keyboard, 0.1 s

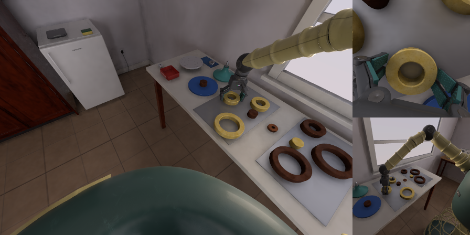R 333 584 611, 0 100 0, -100 0 7, 107. Camera 601, 0 79 62, 100 0 0

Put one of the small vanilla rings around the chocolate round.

> x43
